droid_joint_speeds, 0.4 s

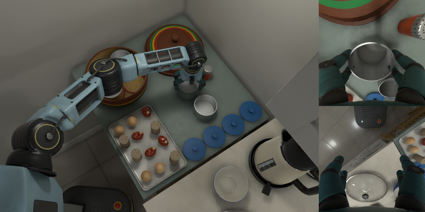R joints 72 11 -66 111 80 -115 4, 348 17 1098, 0 0 -100, 0 100 0, 112, tips 19 -66 131, 19 66 131, -19 66 131, -19 -66 131. L joints 42 62 -35 50 -113 85 -15, 461 602 916, 0 0 -100, 100 9 0, 77, tips 19 47 131, 19 -47 131, -19 -48 131, -19 46 131. Torso joints 779. Base. Camera 382 92 1898, -3 38 -93, 100 8 0

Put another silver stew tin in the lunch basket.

[0.00, 0.00, 0.00, 0.00, 0.00, 0.00, 0.00, 0.00, 0.000, 0.000, 0.000, 0.000, 0.000, 0.000, 0.000, 0.000, 0.000, 0.000, 0.000, 0.000, -1.08, 1.28, 0.15, 1.14, 1.17, -0.41, 1.48, 0.44, 0.000, 0.000, 0.000, 0.000, 0.000, 0.000, 0.000, 0.000, 0.000, 0.000, 0.000, 0.000, 0.000, 0.000, 0.000, 0.002]
